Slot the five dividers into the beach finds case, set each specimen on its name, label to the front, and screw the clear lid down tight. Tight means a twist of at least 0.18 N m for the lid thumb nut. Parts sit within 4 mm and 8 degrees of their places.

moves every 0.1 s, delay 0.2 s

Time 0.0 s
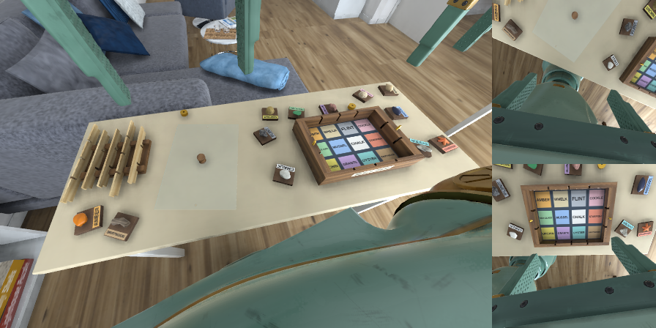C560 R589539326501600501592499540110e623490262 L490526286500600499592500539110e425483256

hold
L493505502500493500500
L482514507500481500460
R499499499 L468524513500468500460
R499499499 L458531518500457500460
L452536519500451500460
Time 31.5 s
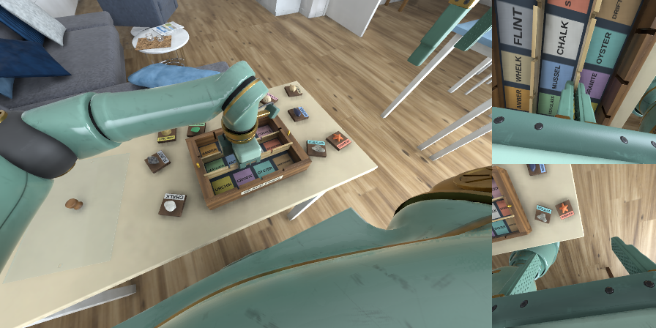C560 R589539326501600501592499540110e623490262 L501598304500600500539500408004e432545279

L501502500
L502501501
L503501501
L500502500
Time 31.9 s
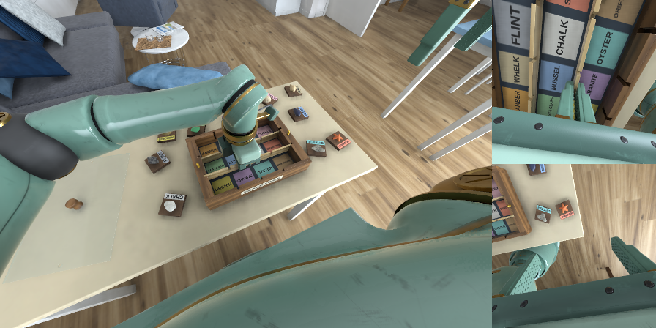C560 R589539326501600501592499540110e623490262 L502599304500600500539500408004e433545279

L499504499
L497504498
L497502498
L500501499
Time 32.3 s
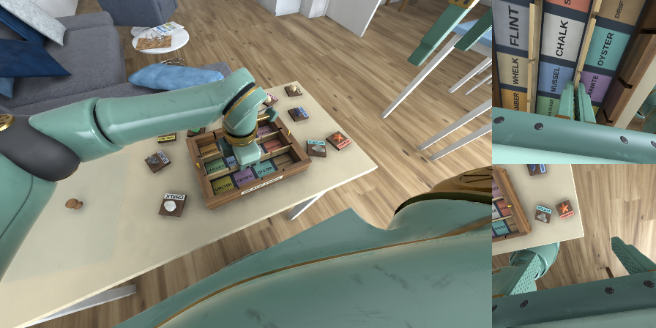C560 R589539326501600501592499540110e623490261 L501601304500600500539500408004e432546279

L502503500
L502504500
L500505499
L499504499
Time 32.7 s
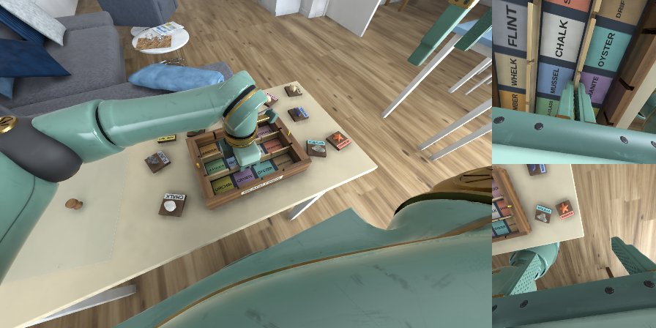C560 R589539326501600501592499540110e623490262 L502602304500600500539500408004e433547279

hold
hold
L499504499500500500518
hold
hold
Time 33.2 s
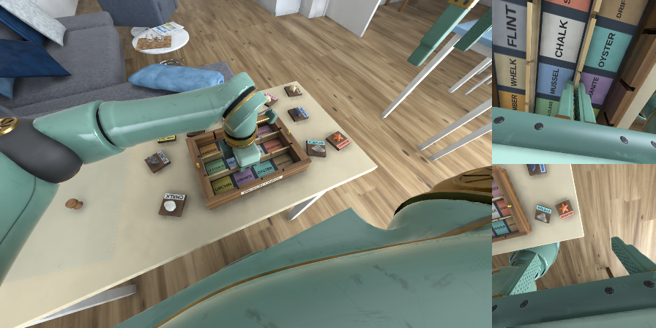C560 R589539326501600501592499540110e623490262 L501602304500600500539500408004e432547279

hold
L501496499
L500482500
L499468500
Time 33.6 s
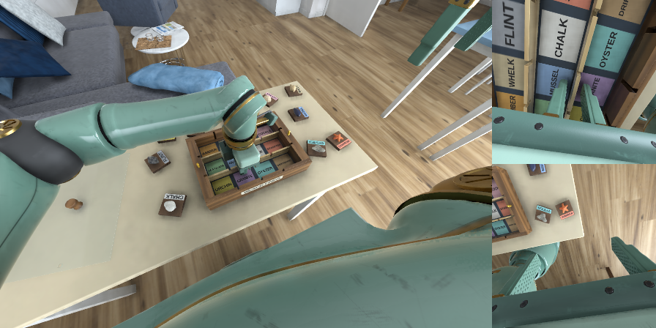C560 R589539326501600501592499540110e623490262 L501603304500600500539500408022e432547279

L493463498500504500500
L485466497500509500508
L466473495500513500500
L448479492499517500500
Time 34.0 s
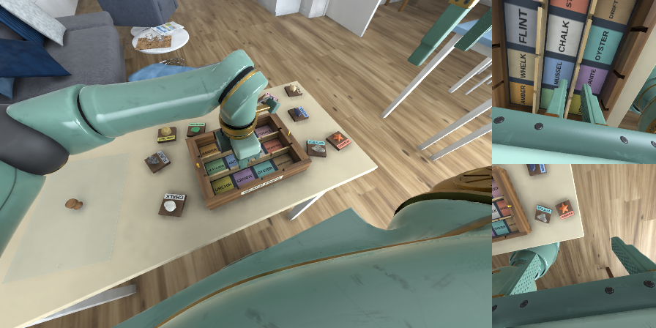C560 R589539326501600501592499540110e623490262 L499591303500600501535501406022e429538279

L435486489499519500500
L431493488499519501500
L431498488499519501500
L432500488499519501500
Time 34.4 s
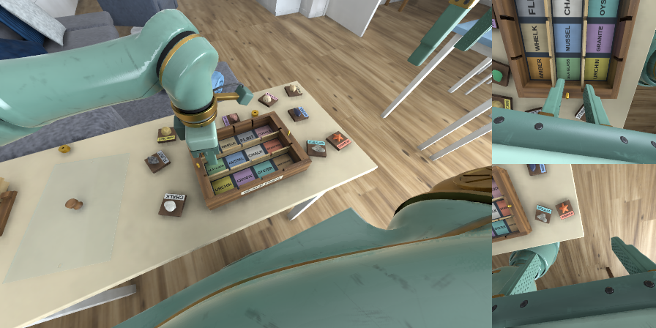C560 R589539326500600501592499540110e623490262 L477583300501600501511501401030e407532269

L431500488499520500500
L430500488499520500500
L430500489499519501500
L431500488500519501500
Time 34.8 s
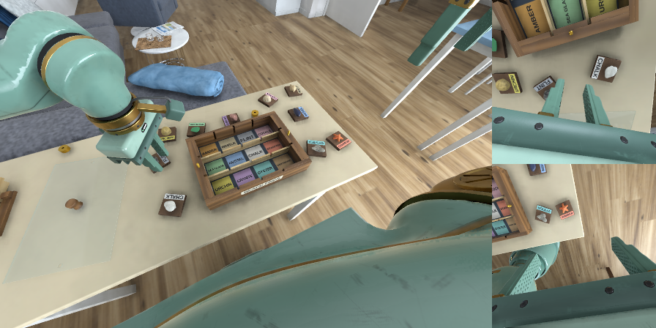C560 R589539326500600501592499540110e623490262 L448582296501600500483501401030e386529250

L431500489500519501500
L431500489499520501500
L431501488499520501500
L431501488500519501500
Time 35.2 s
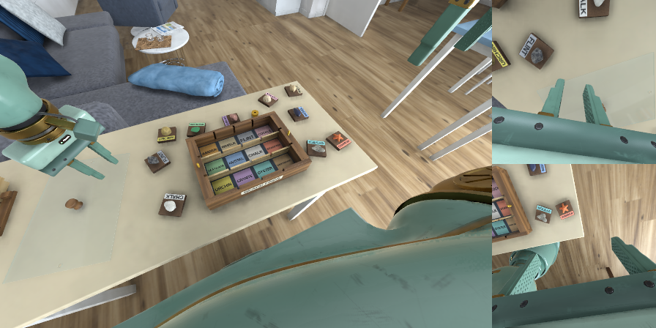C560 R589539326500600501592499540110e623490262 L419582292501600501456501410030e376527230

L430500488500519501500
L430500489499519501500
L430501489499519501500
L431502489500519501500
